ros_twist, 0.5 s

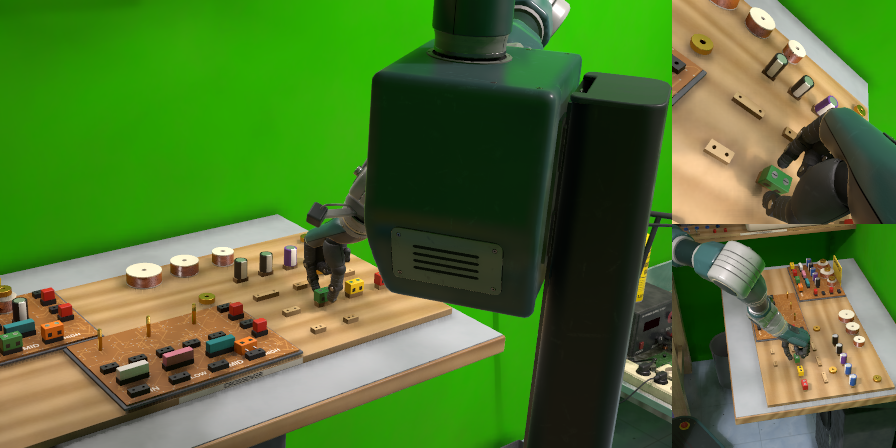R 339 -425 39, 0 0 -100, 85 -53 0, 14, tips 15 26 125, 15 67 126, 6 43 74, -10 40 66, -21 39 60. Base. Camera -150 931 705, 31 -88 -36, -94 -35 4

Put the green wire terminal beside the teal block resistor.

twist: {linear: {x: 0.000, y: 0.001, z: -0.002}, angular: {x: 0.00, y: 0.00, z: 0.00}}
gripper: {position: 0.007}
thumb: {thumb_x: -0.001, thumb_y: 0.012, thumb_z: 0.001}
index: {index_x: 0.002, index_y: -0.010, index_z: 0.000}
middle: {middle_x: 0.000, middle_y: 0.000, middle_z: 0.000}
ring: {ring_x: 0.000, ring_y: 0.000, ring_z: 0.000}
little: {little_x: 0.000, little_y: 0.000, little_z: 0.000}
cmd_vel: {linear: {x: 0.000, y: 0.000}, angular: {z: 0.000}}
